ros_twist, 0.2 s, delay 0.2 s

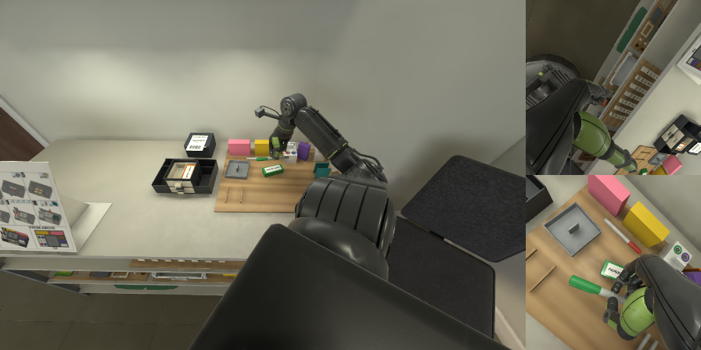R 310 -541 130, -20 48 -85, 62 -61 -49, 0, tips 18 36 106, 19 56 108, 6 45 63, -10 43 56, -22 42 51. L 427 190 206, 28 -93 -24, -11 -28 95, 96, tips 15 12 123, 21 -106 124, 4 -106 125, -13 -107 122, -28 -104 102. Base. Head -58 47. Camera 63 -68 621, 36 -58 -73, -85 -53 0

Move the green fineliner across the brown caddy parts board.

right_twist: {linear: {x: 0.000, y: 0.078, z: -0.023}, angular: {x: -0.50, y: -0.03, z: -0.76}}
right_gripper: {position: 0.000}
right_thumb: {thumb_x: 0.000, thumb_y: 0.000, thumb_z: 0.000}
right_index: {index_x: 0.000, index_y: 0.000, index_z: 0.000}
right_middle: {middle_x: 0.000, middle_y: 0.000, middle_z: 0.000}
right_ring: {ring_x: 0.000, ring_y: 0.000, ring_z: 0.000}
right_little: {little_x: 0.000, little_y: 0.000, little_z: 0.000}
left_twist: {linear: {x: 0.000, y: 0.000, z: 0.000}, angular: {x: 0.00, y: 0.00, z: 0.00}}
left_gripper: {position: 0.096}
left_thumb: {thumb_x: 0.000, thumb_y: 0.000, thumb_z: 0.000}
left_index: {index_x: 0.000, index_y: 0.000, index_z: 0.000}
left_middle: {middle_x: 0.000, middle_y: 0.000, middle_z: 0.000}
left_ring: {ring_x: 0.000, ring_y: 0.000, ring_z: 0.000}
left_little: {little_x: 0.000, little_y: 0.000, little_z: 0.000}
cmd_vel: {linear: {x: 0.000, y: 0.000}, angular: {z: 0.00}}
head: {pan: 0.00, tilt: 0.00}
